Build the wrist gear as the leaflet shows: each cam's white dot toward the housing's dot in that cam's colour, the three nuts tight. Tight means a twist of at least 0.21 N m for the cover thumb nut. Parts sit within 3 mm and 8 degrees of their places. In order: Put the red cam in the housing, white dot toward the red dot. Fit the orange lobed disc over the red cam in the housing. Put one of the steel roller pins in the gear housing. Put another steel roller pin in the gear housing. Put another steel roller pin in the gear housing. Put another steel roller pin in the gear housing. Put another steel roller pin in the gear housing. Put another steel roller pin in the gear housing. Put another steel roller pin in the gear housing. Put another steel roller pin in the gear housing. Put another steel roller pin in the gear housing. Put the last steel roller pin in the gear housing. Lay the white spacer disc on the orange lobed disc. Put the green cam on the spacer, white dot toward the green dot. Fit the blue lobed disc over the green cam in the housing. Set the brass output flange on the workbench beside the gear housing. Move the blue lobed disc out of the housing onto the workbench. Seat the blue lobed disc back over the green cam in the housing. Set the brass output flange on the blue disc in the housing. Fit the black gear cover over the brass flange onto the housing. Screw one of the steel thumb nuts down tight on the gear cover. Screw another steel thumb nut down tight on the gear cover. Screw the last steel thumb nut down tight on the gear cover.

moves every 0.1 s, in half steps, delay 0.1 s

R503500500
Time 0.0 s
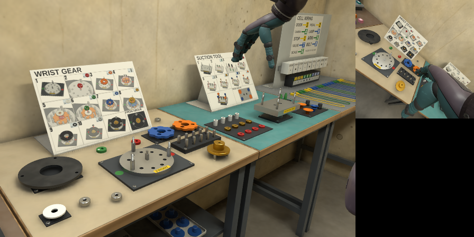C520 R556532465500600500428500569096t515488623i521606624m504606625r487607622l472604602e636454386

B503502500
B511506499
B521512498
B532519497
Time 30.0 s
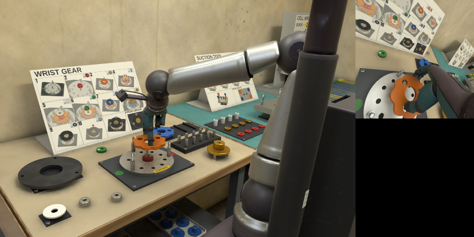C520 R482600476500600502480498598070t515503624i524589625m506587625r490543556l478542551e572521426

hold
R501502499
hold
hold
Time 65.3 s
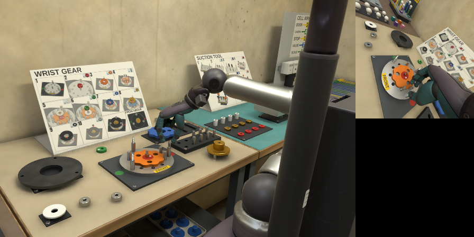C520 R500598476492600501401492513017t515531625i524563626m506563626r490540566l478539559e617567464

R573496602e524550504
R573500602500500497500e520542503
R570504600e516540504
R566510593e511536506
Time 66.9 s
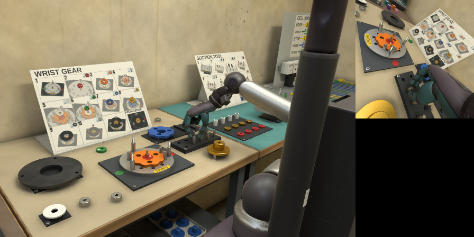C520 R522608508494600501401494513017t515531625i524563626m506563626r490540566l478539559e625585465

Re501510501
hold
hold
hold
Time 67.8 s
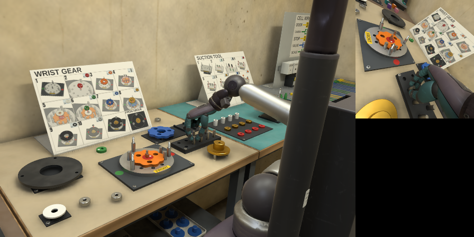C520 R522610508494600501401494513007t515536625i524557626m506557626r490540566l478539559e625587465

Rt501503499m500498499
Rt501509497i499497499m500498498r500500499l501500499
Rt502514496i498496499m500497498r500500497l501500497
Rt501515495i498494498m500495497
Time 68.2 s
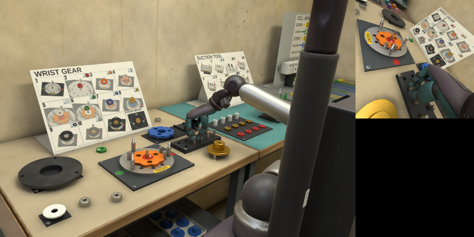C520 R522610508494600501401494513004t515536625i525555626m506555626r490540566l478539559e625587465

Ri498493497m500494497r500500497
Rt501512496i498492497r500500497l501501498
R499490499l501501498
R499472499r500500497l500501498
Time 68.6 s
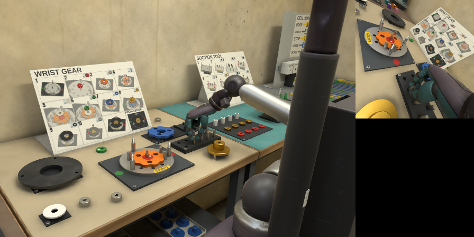C520 R522610508494600501401494513002t515538624i524555626m506556625r490540562l479539556e625587465

R490452493500494500500
R473436484500486500500r500500497l500500498
R447442468500478500500e456474535
R418460451500474500500r500501498l500501498e440476548
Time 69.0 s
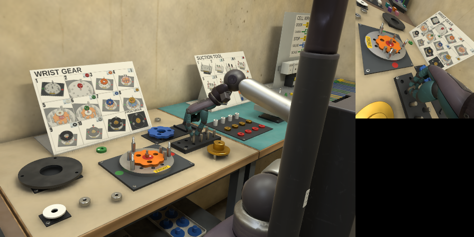C520 R520604507494600500401494510002t515538624i524555626m506556625r490540559l479540554e623584466

R399482440500472500500e432482553
R387492434500470500500e423482556
R385498434500470500500r499501499l500501499e415482556
R383498432500470500500e409486556
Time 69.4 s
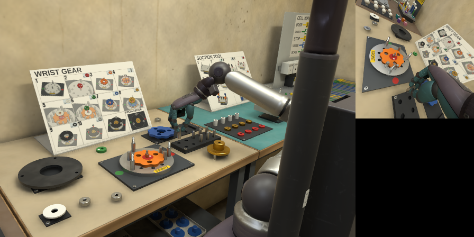C520 R505599499494600500400494494002t515538624i524555626m506556625r490541557l478541552e613580475

R383500432500470500500e403488553
R385498431501470501500r500501499e396488549
R390500434501470501500
R399502440500472500500
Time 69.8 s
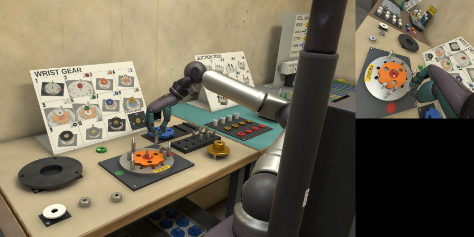C520 R486599488495600499403495477002t515538624i524555626m506556625r490542556l478542551e597577484

R418510451500478500500
R444524466500484500500
R468526478500490503500
R486520489
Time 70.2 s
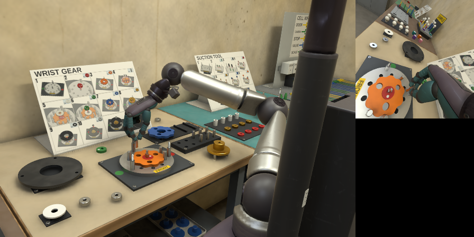C520 R471601480496600498407495464002t515538624i524555626m506556625r490542556l478542551e582576488

hold
hold
hold
hold
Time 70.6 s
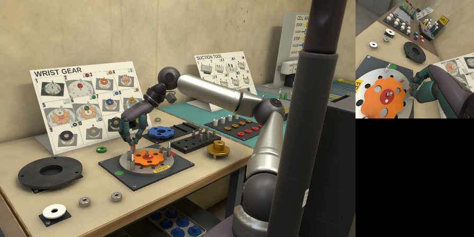C520 R469603478494600498408494462002t515538624i524555626m506556625r490542556l478542551e581577489

R501498499499500499500
R501500499497500497500
R501504499496500496500
R503508497e496510504
R503510497
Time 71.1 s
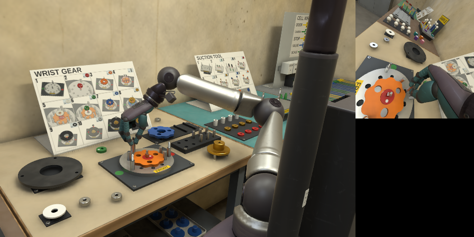C520 R469604478496600496408495462002t515538624i524555626m506556625r490542556l478542551e581577489

R503512497
R501512499
R501512499
R501512499
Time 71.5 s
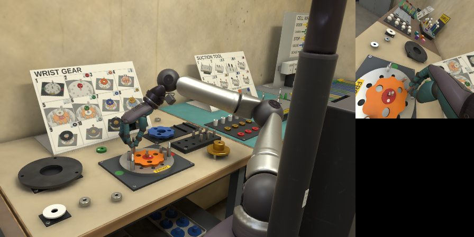C520 R470606478496600496408495462002t515538624i524555626m506556625r490542556l478542551e581579490

R501512499
R501514499
R501514499
R500510497
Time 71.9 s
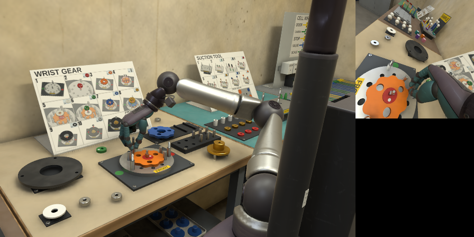C520 R470608478496600496408495462002t515538624i524555626m506556625r490542556l478542551e581580490

hold
hold
hold
Rt500506498i499497499m500497499
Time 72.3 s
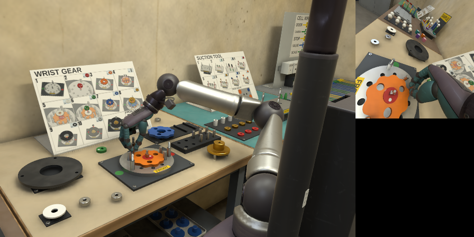C520 R469609478496600496408495462002t515538624i524555626m506556625r490542556l478542551e581580490

Rt500501500i500500501m500500501
Rt500498500i500502500m500502500
Rt500496500i500504500m500504500
Rt500494499i500509499m500507499r500499502l500499501
Rt500494500i500508499m500507500r500497503l501498505
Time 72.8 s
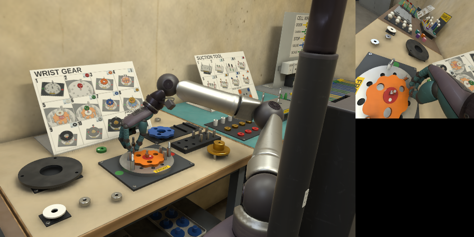C520 R469609478496600496408495462008t515535624i524558626m506559625r490542556l478542551e581580490

Rt500497500i500504499m500503500r500499506l500499503
Ri499500500r500499504l501498504
R501498499m500499500r500500503l501498503
Ri500499500r500500502
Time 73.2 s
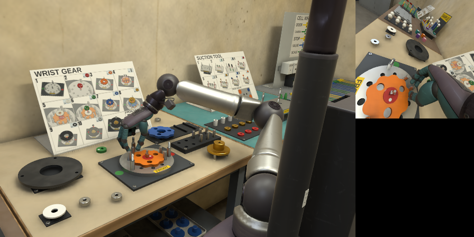C520 R469609478496600496408495462018t515531624i524563625m506563625r490540562l478540556e581580490

R501488499i500499500r500500502l500500502
R501472499r500500502
R506450503500504500500r500500502l500500501
R513430507500508500500r500500502l500500502e506472489
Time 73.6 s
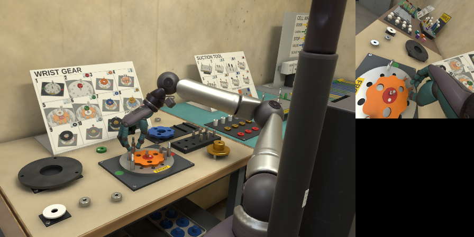C520 R470607478496600496408495462017t515531624i524562625m506563625r490540564l479539558e581580490

R534430526501516501500e528474483
R560448547501522501500e557486478
R586472567501528501500e581496471
R598488577500530500500e591504467
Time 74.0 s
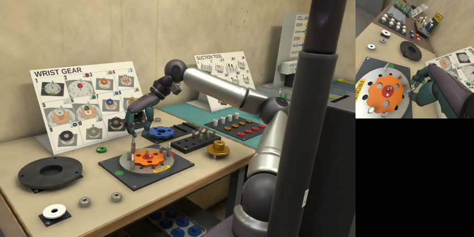C520 R476597483495600497405494471017t515531624i524562625m506563625r490540566l478539560e585575487

R601496580500530500500e589510465
R601498580501530501500e584510463
R603498582503530500500e580510461
R603498582503530500500e572510460
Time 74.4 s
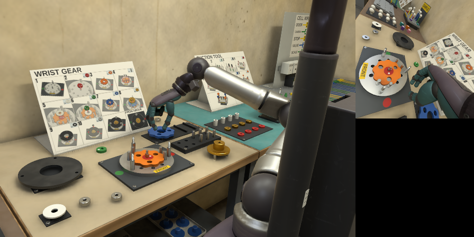C520 R492596497494600498401494488017t515531624i524562625m506563625r490540566l478539560e600577482

R603498582501532499500e565510461
R603500582501532499500e560510461
R600502579501530499500e554512464
R594510573503528500500
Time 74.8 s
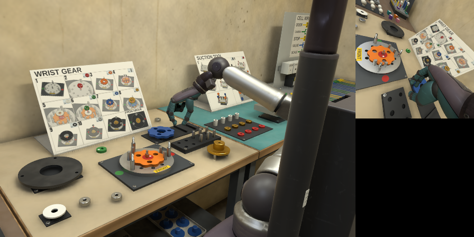C520 R509596511494600499400494506017t515531624i524562625m506563625r490540566l478539560e611578475

R576524560501524499500
R552542539501520499500
R528544520501514499500
R513530507
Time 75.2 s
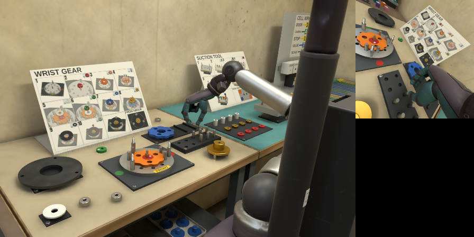C520 R521601521494600501402494519017t515531624i524562625m506563625r490540566l478539560e618581470

hold
hold
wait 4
R497498497
hold
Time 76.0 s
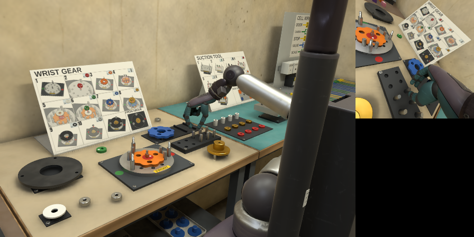C520 R522603521494600501402494521017t515531624i524562625m506563625r490540566l478539560e620582469

hold
hold
R499516499
R499532501500502500500e506522503
R499540501e506524503
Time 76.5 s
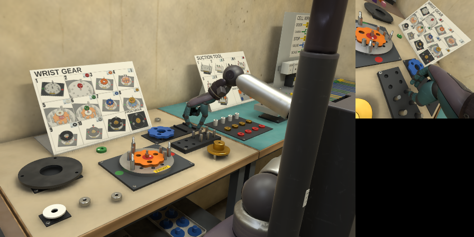C520 R522604521494600501402494521017t515531624i524562625m506563625r490540566l478539560e620582469

R500532500
R500518497
R500508497
hold
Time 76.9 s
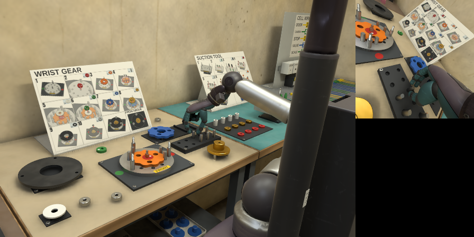C520 R522610522494600501403494522017t515531624i524562625m506563625r490540566l478539560e621585469

hold
hold
Rt500505500i500495500m500495500
hold
Rt500505500i500495500m500495500
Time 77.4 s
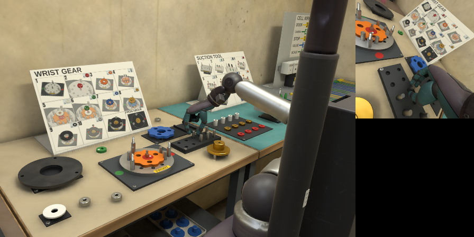C520 R522610522494600501403494522015t515532624i524562626m506562625r490540566l478539560e621585469

Rt500504500i500494500m500495500
Rt500504500m500495500
Rt500499500i500497500m500494500
Rt501505499i499498499m500499499l501500499
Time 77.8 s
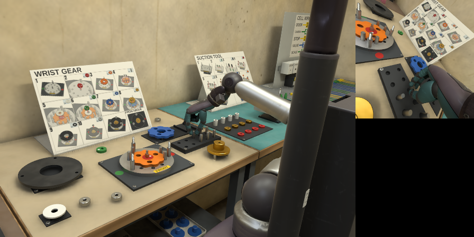C520 R522610522494600501403494522005t515535625i524556626m506556626r490540566l478539560e621585469

Rt501511496i499496498m500498497r500501498l501501498
Rt501514495m500498497r500500497l501500497
Rt501511496i499495498m499496498
Rt501510497i498493498m499494498r500500497l500500497
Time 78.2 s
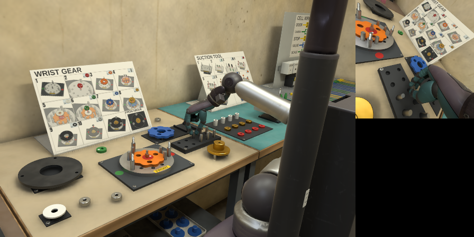C520 R522610522495600501403494522004t515537624i524556626m507556625r490540564l479539558e621585469

Rr500500497
Rt501510497i498492497l501501498
Rt502511497r500500497l501501498
Rt502512496l500501498
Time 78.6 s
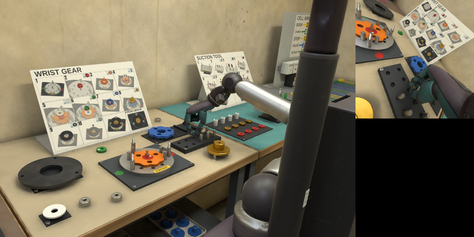C520 R522610522494600501403494522003t515537624i524555626m506555625r490540561l479539555e621585469

R500488497r500501497l500500498
R500470497m500495498l500500498
R496444493l500501498
R489420486
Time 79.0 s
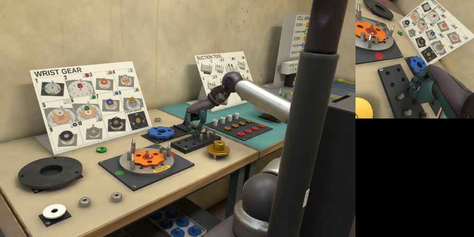C520 R522609522494600501403494522002t515538624i524555626m506555625r491541558l479540553e621584469

R473416464r499501499e480454500
R450434437e482456498
R430460412e482460498
R417482399r500501499
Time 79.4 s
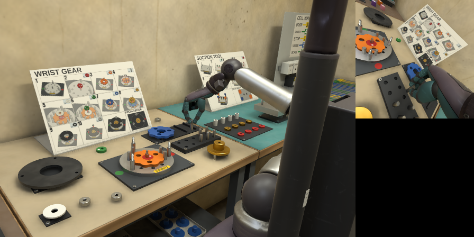C520 R518596517494600501403494522002t515538624i524555626m506555625r490542557l478541551e618577469

R413492392
R412498390
R412498390e463450500
R413500392e458450502
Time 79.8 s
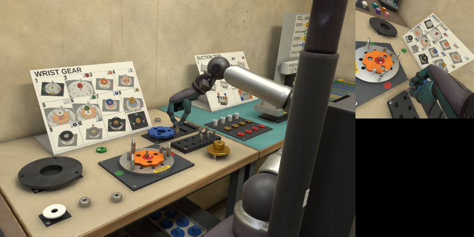C520 R504594500495600502403495522002t515538624i524555626m506555625r490542556l478541551e614569468

R413500392e449448502
R413500392e443440499
R412498390e436436495
R412498390e429432491
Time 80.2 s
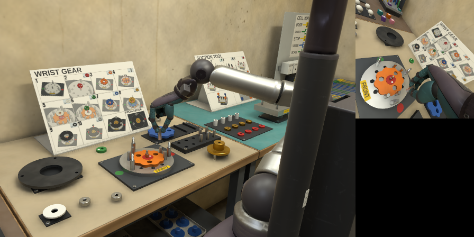C520 R489594483495600502403495522002t515538624i524555626m506555625r490542556l478541551e606560468

R419506397e428436489
R427522409
R447538432
R469550457
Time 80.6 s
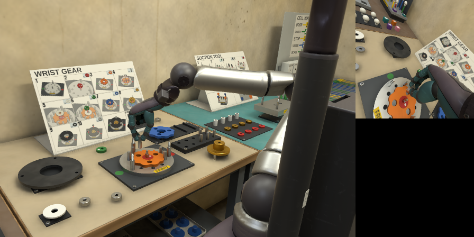C520 R475595466495600501403495522002t515538624i524555626m506555625r490542556l478541551e594549467

R486546480
hold
R500512497
hold
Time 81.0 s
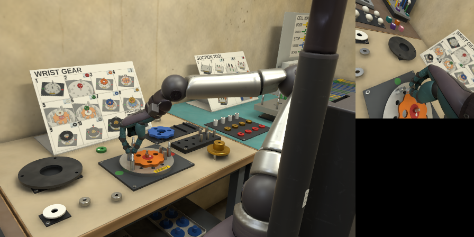C520 R471603460495600501403495522002t515538624i524555626m506555625r490542556l478541551e589545466

hold
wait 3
R503498500
hold
hold
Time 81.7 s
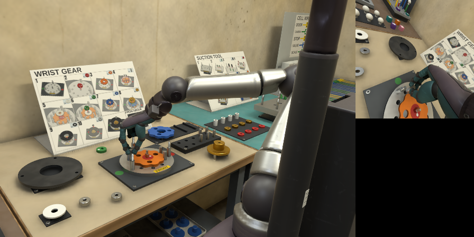C520 R471603461495600501403494522002t515538624i524555626m506555625r490542556l478541551e589545466

hold
R503500500501500501500
R504500499501500507500
R509502497504500513500
R510506496503500511500
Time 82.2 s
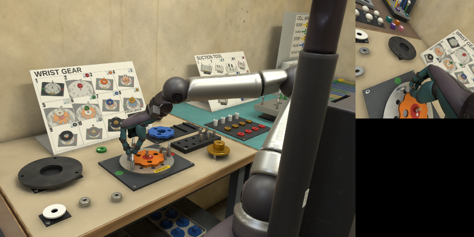C520 R471603461493600502403492522002t515538624i524555626m506555625r490542556l478541551e590546466

R507510496
R503510497
R501512499
R503512500
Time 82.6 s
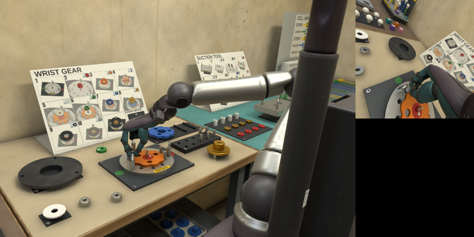C520 R472605460489599503403488522002t515538624i524555626m506555625r490542556l478541551e593546465

R501514499
R501514499
R501514499
R501512499
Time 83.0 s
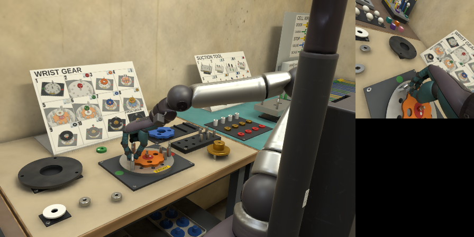C520 R472607460489599503403488522002t515538624i524555626m506555625r490542556l478541551e593546464

R501510499
R501508499
hold
hold
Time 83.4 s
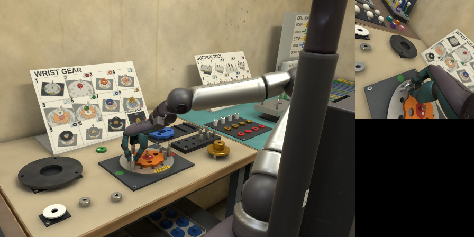C520 R472609460489599503403488522002t515538624i524555626m506555625r490542556l478541551e592545464

Ri498491497r500501500
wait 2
Rt501506498i499496498m500498499
Rt500501500i500501500m500499500r500499500
Rt500498500i500503500m500502500
R500498500t500496500i500504500m500504500
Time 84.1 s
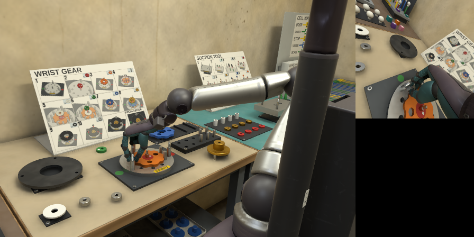C520 R472609460489599503403488522004t515537624i524556626m506555625r490543556l478541551e592545464

Rt500494500i500507500m500507500r500499502l500499501
Rt500494500i500506499m500508500r500500504l501497503
Rt500497500i499503500m500504500r500499503l500498505
Rr500499506
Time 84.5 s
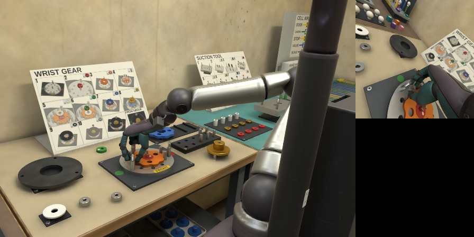C520 R472609461489599503403488522017t514531624i524563625m506563625r490542559l479539553e592545464

Rl500500503
Rr500499504
R501488499l501500502e504508504
R501470499r500500502e507508504
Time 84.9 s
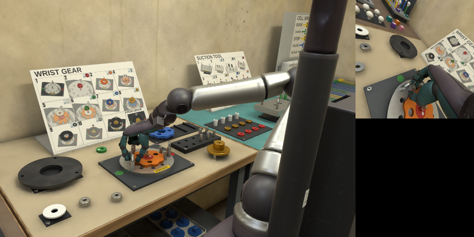C520 R472609461489599503403488522017t515531624i523563626m506563625r490540564l478539557e592545464

R510446507500504500500l500500502e517508497
R524426519500512500500e530504488
R546428541499518499500e548510481
R573450566499522499500e568522478
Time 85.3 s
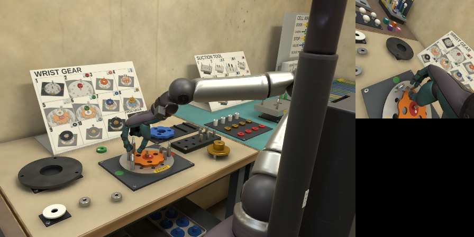C520 R474600462489599503404488526017t515531624i523563626m506563625r490540566l478539559e594547464

R591476584499522499500e581534477
R602492593500524497500e584542474
R605498596499524496500
R607500597499524496500
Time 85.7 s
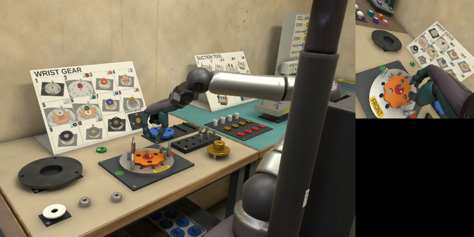C520 R489596476490599504408489538017t515531624i523563626m506563625r490540566l478539559e607551460

R605500599499524496500
R605500599500526497500
R605500599500526497500e551532469
R604500597500524497500e545534475
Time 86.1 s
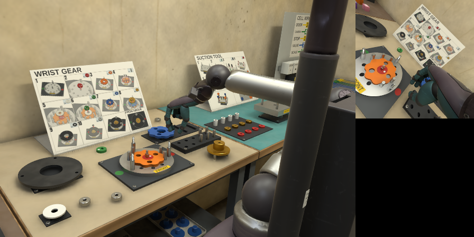C520 R506596493492600504414491551017t515531624i523563626m506563625r490540566l478539559e618558455

R602502596499524496500e538530479
R600508593499524496500
R583522576497522497500
R558542553499518499500
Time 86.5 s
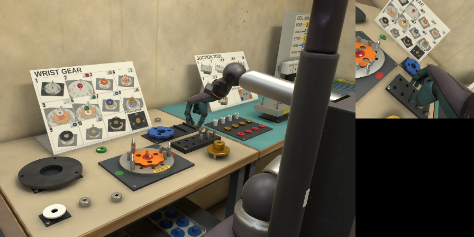C520 R523597509494600504422493562017t515531624i523563626m506563625r490540566l478539559e625563451

R532546530
R514534511501506499500
hold
hold
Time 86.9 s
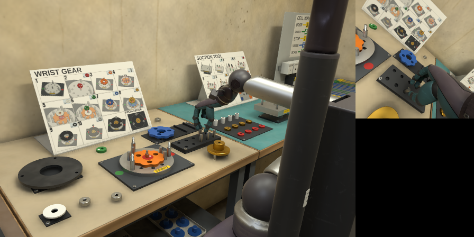C520 R529603514495600504426494567017t515531624i523563626m506563625r490540566l478539559e628565449

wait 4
R499500499
hold
hold
R497516500
R497532500e503512506
